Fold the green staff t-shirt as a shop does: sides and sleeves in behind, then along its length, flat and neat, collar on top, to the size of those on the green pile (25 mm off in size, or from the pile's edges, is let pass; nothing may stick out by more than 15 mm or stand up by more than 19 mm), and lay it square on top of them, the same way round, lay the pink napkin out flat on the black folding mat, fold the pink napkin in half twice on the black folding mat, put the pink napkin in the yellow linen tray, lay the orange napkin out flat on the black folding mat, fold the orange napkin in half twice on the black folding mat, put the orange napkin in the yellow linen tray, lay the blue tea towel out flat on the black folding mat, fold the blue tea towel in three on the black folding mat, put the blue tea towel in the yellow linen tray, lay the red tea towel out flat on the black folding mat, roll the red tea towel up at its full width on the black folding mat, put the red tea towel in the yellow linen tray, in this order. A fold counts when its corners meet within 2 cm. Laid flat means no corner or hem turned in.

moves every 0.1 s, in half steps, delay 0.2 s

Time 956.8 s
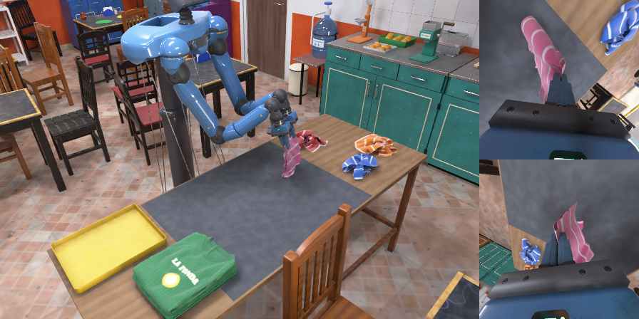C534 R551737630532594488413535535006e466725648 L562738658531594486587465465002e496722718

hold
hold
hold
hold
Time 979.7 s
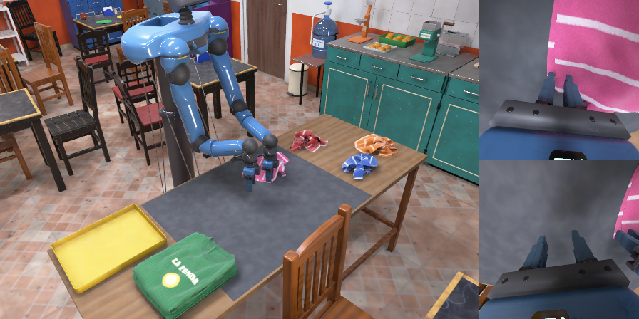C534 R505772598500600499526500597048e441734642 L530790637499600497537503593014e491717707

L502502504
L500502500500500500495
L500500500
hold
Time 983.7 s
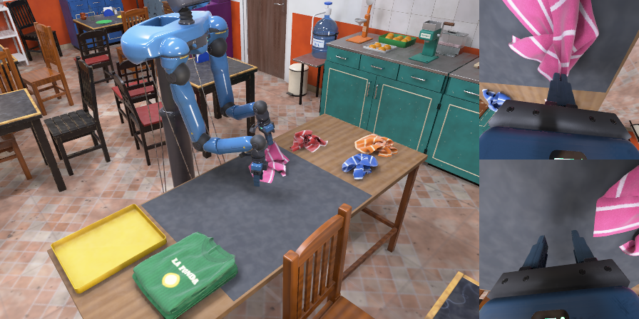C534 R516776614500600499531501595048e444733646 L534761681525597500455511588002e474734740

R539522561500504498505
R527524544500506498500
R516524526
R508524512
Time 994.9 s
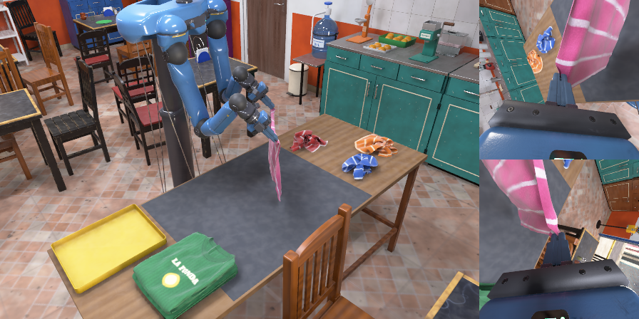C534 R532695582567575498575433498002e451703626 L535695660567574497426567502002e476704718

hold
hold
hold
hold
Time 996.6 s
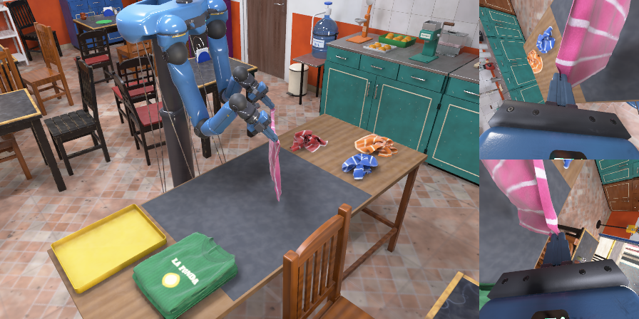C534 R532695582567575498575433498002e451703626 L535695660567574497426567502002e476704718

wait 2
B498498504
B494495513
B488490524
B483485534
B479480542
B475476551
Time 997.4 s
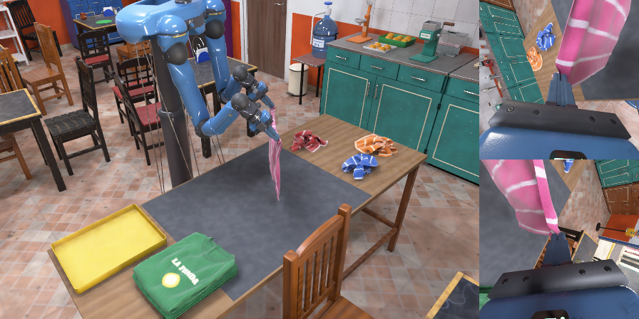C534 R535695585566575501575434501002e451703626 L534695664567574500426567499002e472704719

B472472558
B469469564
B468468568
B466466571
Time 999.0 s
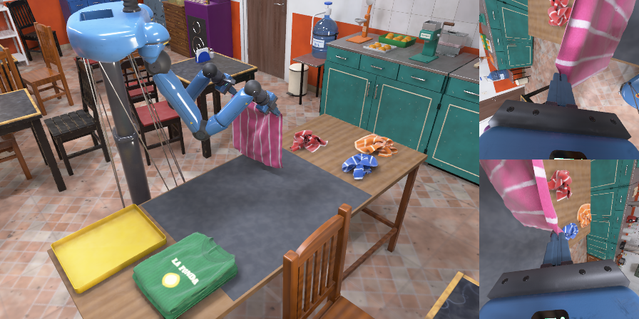C534 R539695643551574544557433548002e449703621 L488695703551574543444567452002e405704706

hold
hold
hold
hold
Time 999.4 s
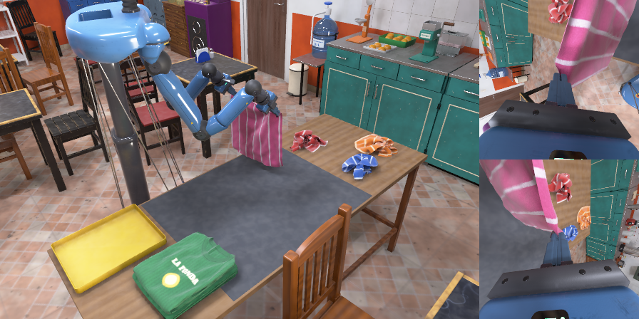C534 R539695644550575544556433549002e449703621 L487695703551574544444567451002e404704705

hold
hold
hold
hold
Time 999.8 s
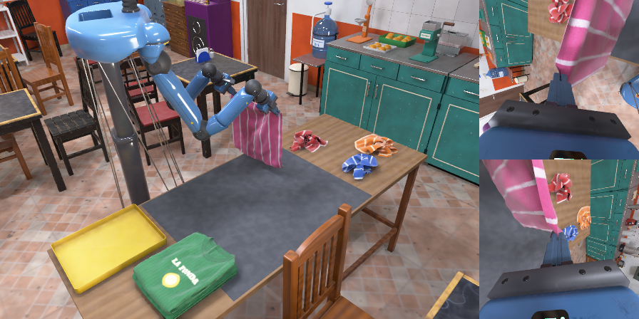C534 R539695644550574544556433549002e449703621 L487695703551574544444567451002e404704705

R500500500500500500500 L500500500500500500500
hold
hold
hold
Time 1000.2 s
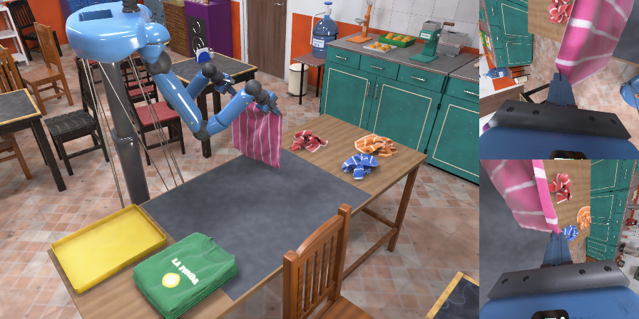C534 R539695644550574545556433549002e449703621 L487695703551574544444567451002e404704705

hold
hold
hold
L498500504
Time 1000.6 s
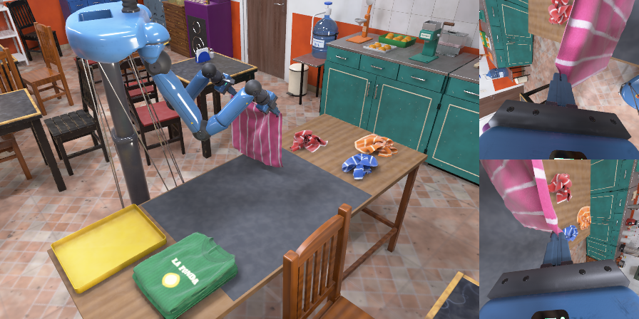C534 R539695644550574545556433549002e449703621 L487695703551574544444567451002e404704705

hold
hold
hold
hold
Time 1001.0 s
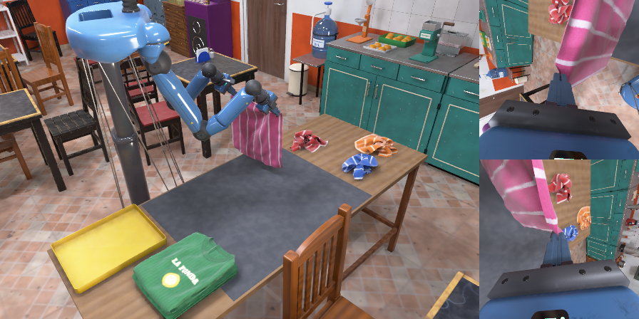C534 R539695644550574545556433549002e449703621 L487695703551574543444567451002e404704705

hold
hold
hold
R502516492 L500510500
R506534482498502498500 L504520498
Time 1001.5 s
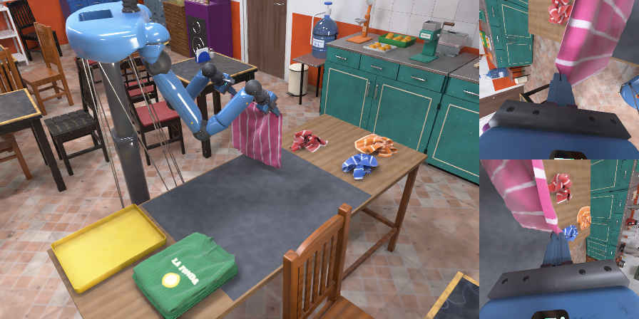C534 R539695644550574545556433549002e449703621 L487695703551574543444567451002e404704705

R508546478498504498500 L504530496502502502500
R510552482 L506534498
R516548496 L510536510
R526538510 L518534522500500502500
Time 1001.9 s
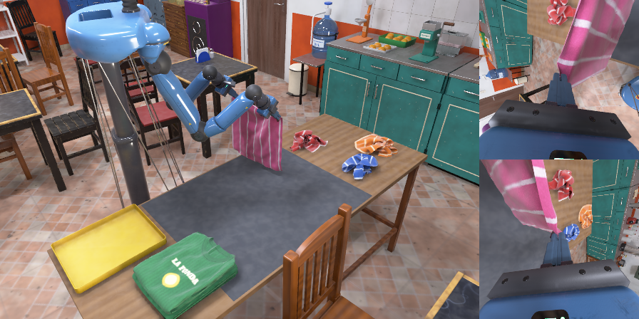C534 R540701641551574544557433548002e446705620 L488698702552574543444567452002e403704706

R534534523 L527534532
R540532529 L533538539
R540534529 L533538537
R536536527 L527538532
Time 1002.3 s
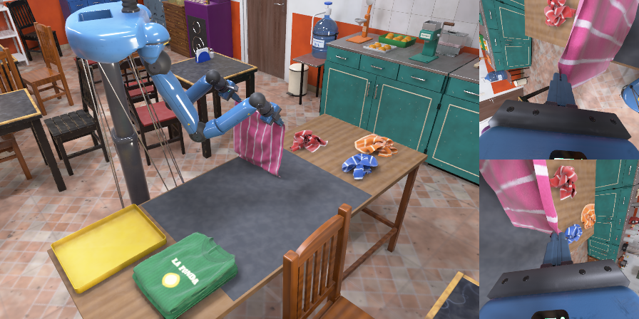C534 R544710644550574544557433548002e445705621 L493705705552574542443567452002e402705708

R532536523 L524538530
R532536521 L524538530
R532536523 L523538532
R532538525 L525538532
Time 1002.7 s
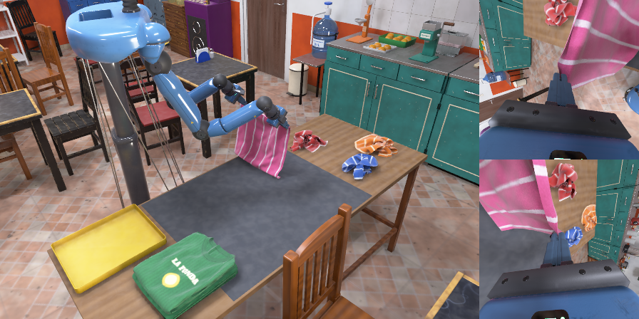C534 R552718650550574544557433548002e448703623 L500713711552574542443567452002e403705711

R532538523 L527540532
R532538523 L527542532
R534538523 L527542532
R534538525500502498500 L529542534502498500500
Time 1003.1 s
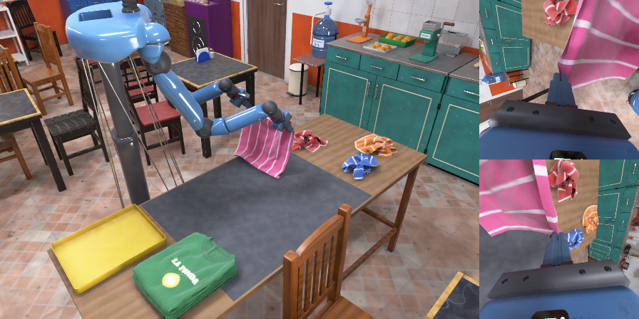C534 R559726656550574544557433548002e452702625 L507721717552574542443567452002e404705713

R536542527 L529546536
R538546529 L531552537
R538546529 L533552537502500500500
R538546529 L531550537
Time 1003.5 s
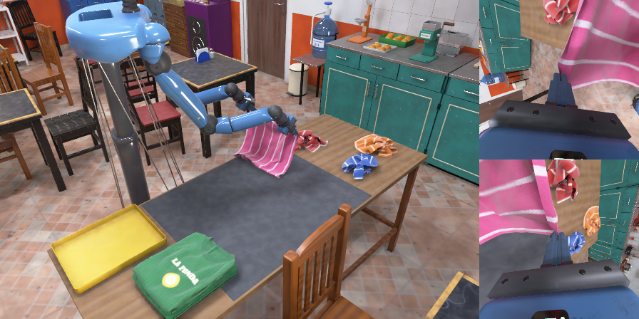C534 R566735662551574544557433547002e457698628 L514731723552574543444567452002e407704715

R534540525498500496500 L525544532
R530532520 L522536528502498500500
R522522514 L514526522
R514514506500502498500 L508516516
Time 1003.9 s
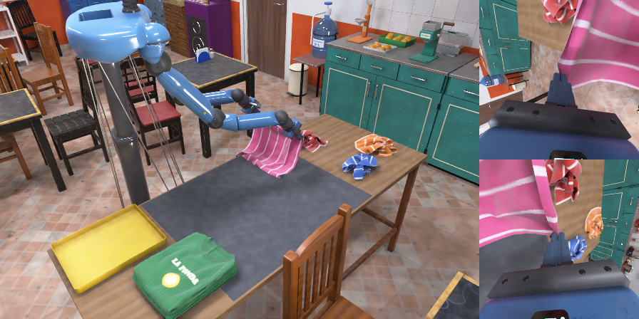C534 R574745669551574544557432547002e465693631 L522741729553573543444568453002e412702717

L500508512
L496504508
hold
hold
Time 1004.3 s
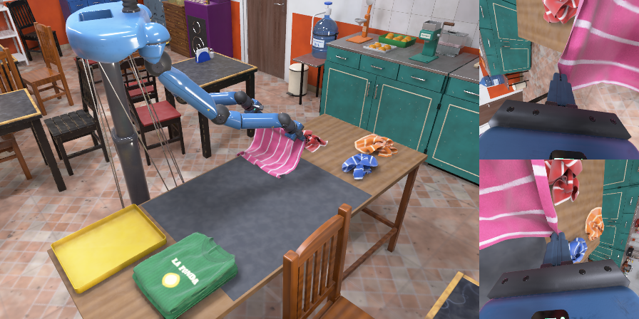C534 R577749671552573545556432546002e469689632 L525745732553573543444568453002e415700717

hold
hold
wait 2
R502490496 L494492506
R500478494 L492480504
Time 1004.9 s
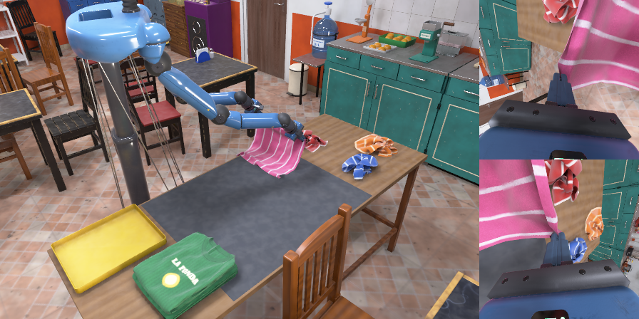C534 R577749671552573545556432546002e469689633 L525745732553573543445568453002e415700717

R498464492 L492468504
R498454492 L492460504
R498448492 L490454502
R496448490 L488452502
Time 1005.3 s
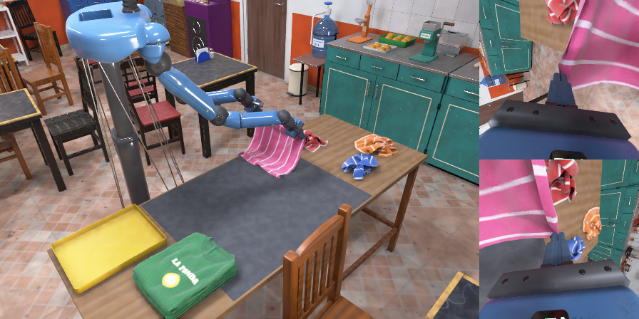C534 R577743671552573545556432546002e468690632 L525739732553573543445568453002e414701717

R494450490 L488454502
R494452488 L488454500
R494454488 L486454498
R494456488 L484456496
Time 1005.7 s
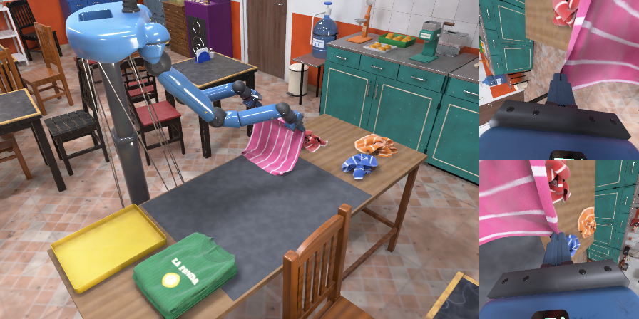C534 R575732670552573545556432546002e466692631 L524728731553573543445568453002e414700717

R494466490 L486466498
R496476490 L490476500
R500488492
R502496496 L496498506
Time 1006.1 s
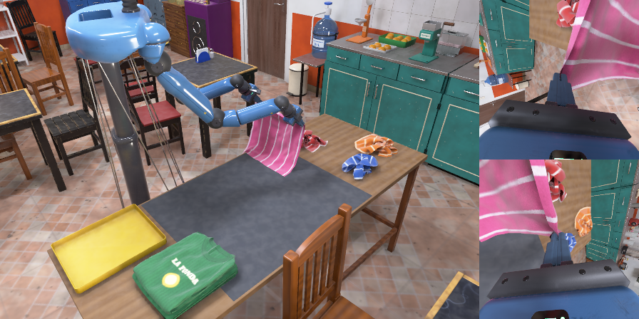C534 R573724668552573545556432547002e465693631 L522719729553573543444568453002e415700716

hold
hold
hold
hold
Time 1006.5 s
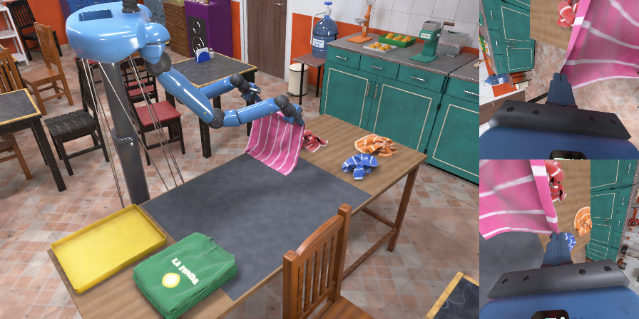C534 R573723668552573545556432546002e465693631 L522718729553573543444568453002e415700716

R510510502498500498500 L502512512
R518522508 L512524518504498500500
R526532514500500496500 L520532524
R530536516 L524536528
R526538516500502498500 L520538526504498500500
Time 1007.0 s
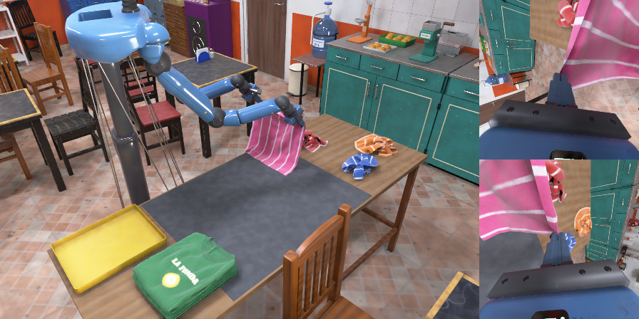C534 R575725669552573545556432547002e466692631 L523721730554572543445569453002e416700716

R522534512500502496500 L514538522
R516526506 L508532518
R510516502 L502522514502500500500
R506508500 L498512510
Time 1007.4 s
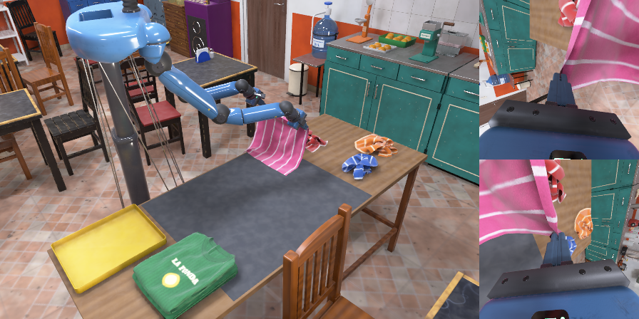C534 R580734673553571546555430546002e470688633 L528728734554571545446570454002e418698717

L496508508502498500500
hold
hold
hold
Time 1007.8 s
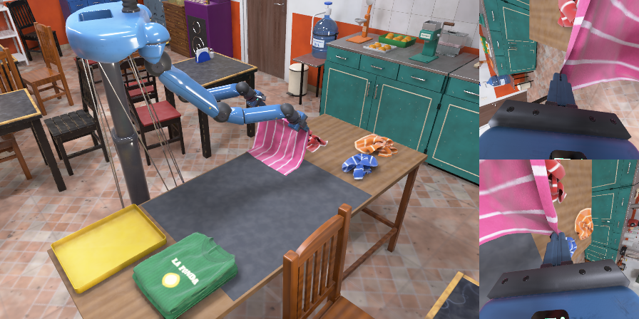C534 R582736674553571546555430545002e472686634 L530731735555570544446571454002e418698718

hold
hold
hold
R502500496
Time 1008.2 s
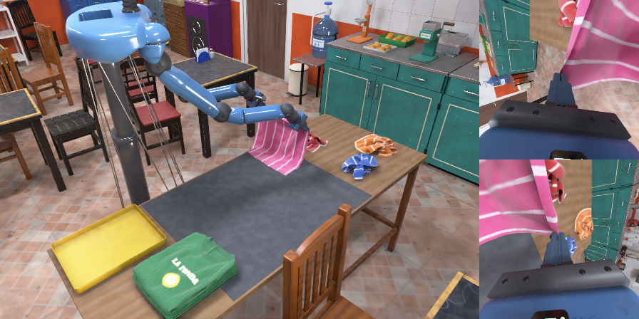C534 R582736674553571546555430545002e472687634 L530731735555570545446571454002e418698718

R502510496e498510498 L494512506e500510500
R502524496e498526498 L494528506e500526500
R502540496e500538498 L496542506e500538500
R504550496e500542498 L496552506e500542500
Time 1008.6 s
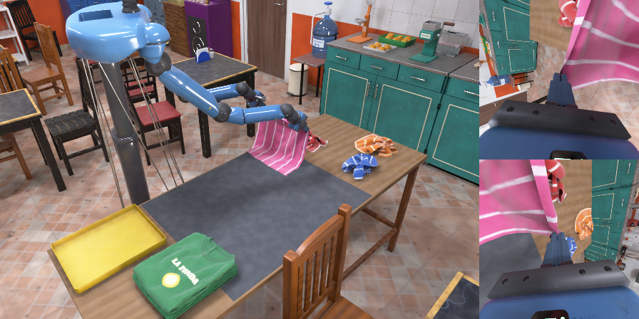C534 R582737674554571546555430545002e472687634 L530732735555570545446571454002e418699718

R504550496500500498500e500542498 L496554506e500542500
R502544496e500542498 L496548506e500540500
R502540494e500540500 L494542506e500540500
R502530494e498542500 L494534506e502540500
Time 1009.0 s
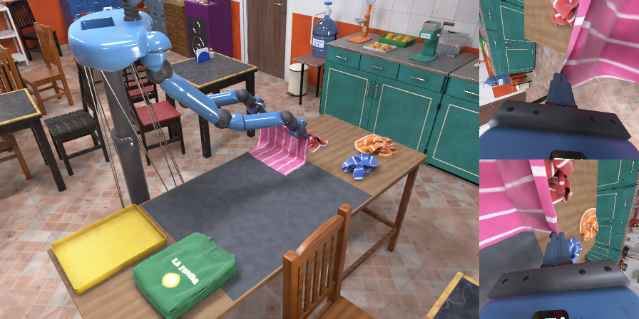C534 R582747674553571546554429545002e472696634 L530743735555570545446571454002e418708718

R502514496e498534500 L494518506e502530500
hold
hold
hold
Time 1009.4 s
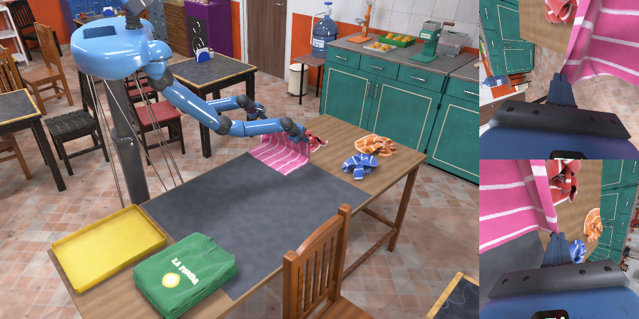C534 R582754674553571546554429545002e472705633 L530749735555570545446571454002e418716718

L494504508
hold
hold
hold
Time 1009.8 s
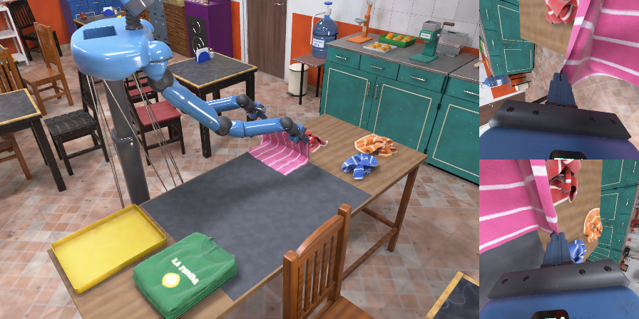C534 R582754674554571546554429545002e472705633 L530749735555570545446571454002e418716718

hold
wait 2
R494508488496502500500 L484514502500498504500
R486518482494502500500 L474526498500496508500
R478528476494502502500 L464538491500496508500
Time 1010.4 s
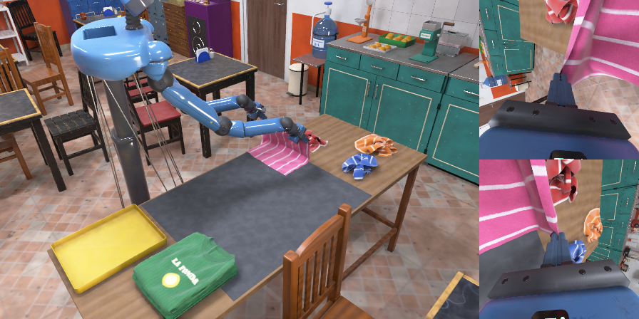C534 R581754674553571546554429545002e472705633 L529749735555570544446571454002e418716718

R474532470494502502500 L458546485500496508500
R473532468494500502500 L458544483500496508500
R476528470492500504500 L462540483498498508500
R478528472492502504500 L464536483496498508500
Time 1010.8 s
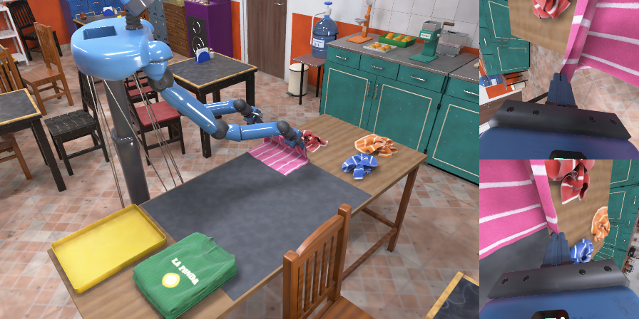C534 R576760670552573544556432547002e467709632 L523757731552573544444568453002e414719717

R478526472494502504500 L464536483496496510500
R478530472492502504500 L462538483498496510500
R480530472492500504500 L462540483498498510500
R478534472492500504500 L462542483496498510500
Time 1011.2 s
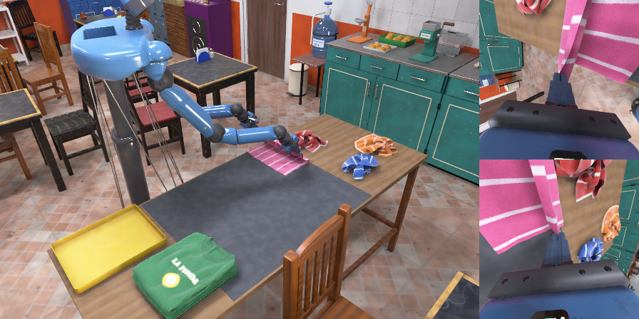C534 R570766665549577541559436549002e463712630 L517764726549577541441564450002e410721716

R478534472492502504500 L462544483496498510500
R478536472492502506500 L462546485498498510500
R478534474492500506500 L464544485496498512500
R484526478492500506500 L470536490496496512500
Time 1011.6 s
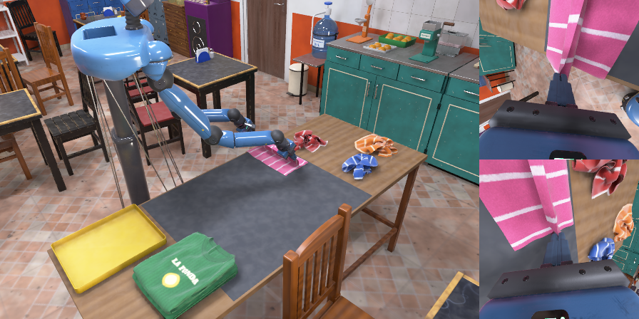C534 R564774660545581538562441552002e460715629 L510772720545581537438559448002e406723716

R492518482492502504500 L478526494496496510500
R498508488494502502500 L486516500
hold
L490504508502498504500
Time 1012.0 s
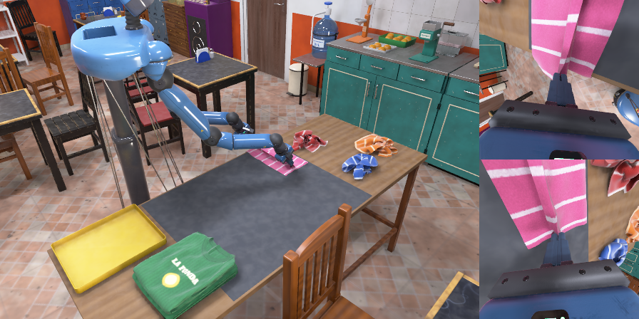C534 R561780657541584535565446554002e459716628 L506778717541584534436553445002e404723715

hold
L492504508
hold
hold
R502502492496500500500 L490508506502498506500
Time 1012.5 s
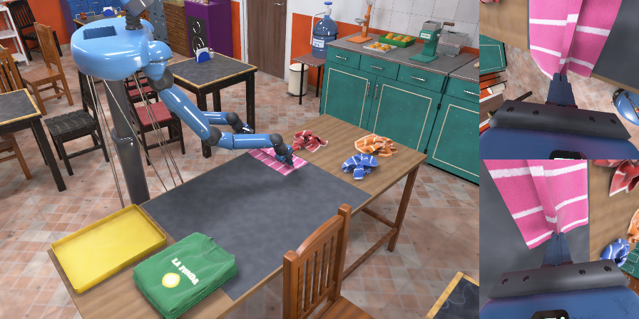C534 R561780657540585534565447554002e459715628 L506778717541585534435553445002e404723715

R498504490494500500500 L486512504500498506500
R492508486494500500500 L484514502500498506500
R490510484494502502500 L482518500500498508500
R490512482494502502500 L480520498498498508500
R490512482494500502500 L478522496498498506500
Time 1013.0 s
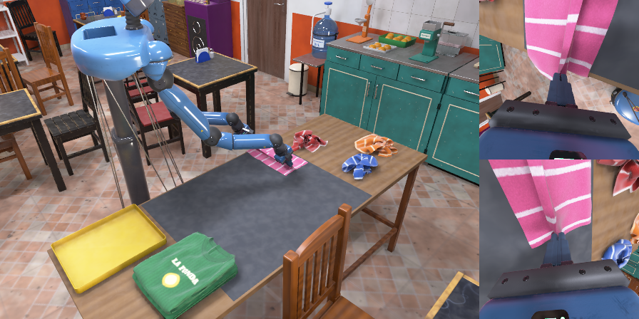C534 R559781656539586533566449556002e458716628 L505780716540586533434551445002e404723715

R490514484494500502500 L478524498498498508500
R492516484494500502500 L480526500498498508500
R494516484494500504500 L484522500498498508500
R498512486494500504500 L486520500498498510500
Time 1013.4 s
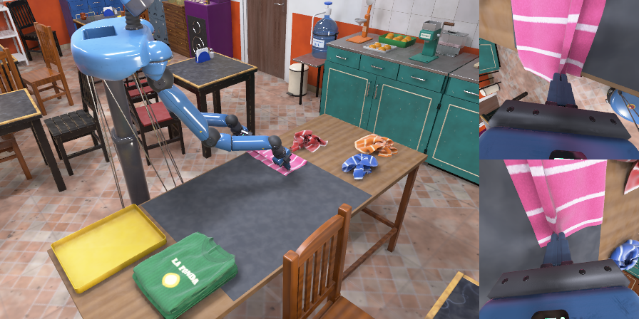C534 R556784654537588531567452557002e457717628 L502784714537588530433548444002e403724715

R500504490
hold
R504498494
hold
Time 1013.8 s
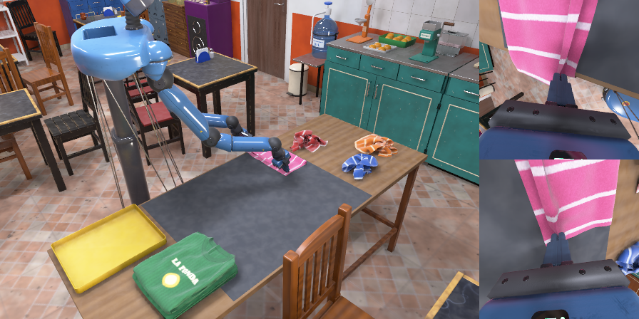C534 R555787652533590529569456558002e457716628 L501787713534590528431544442002e404723715

R504496494496502498507 L490504508502498504514
R506496496 L492504508502498504507
R506494496498500498515 L494504510502498502515
R508492498 L496504510
R508494500498500498520 L496502510502498504517
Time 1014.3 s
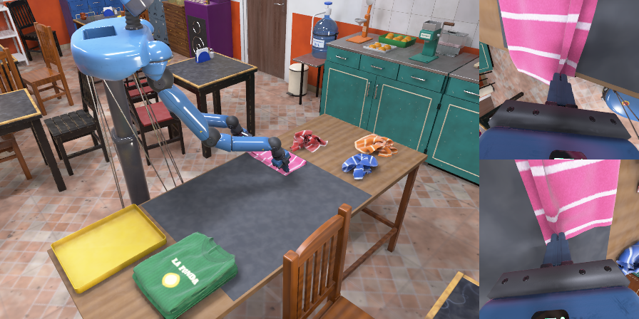C534 R554787652533590528569456558002e457716628 L501787713534590528431544442002e404723715

R504498506 L504496506
R506496506 L506496506
R506496504 L506496504
hold
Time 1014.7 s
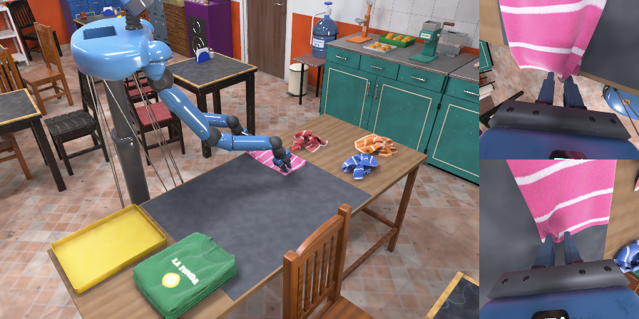C534 R556786652534590527569456558022e458716628 L501787714532590529431543442022e405723715

R498498500 L498498500
R494496496 L492498496
R488498492 L486498490
R484498488 L484498486
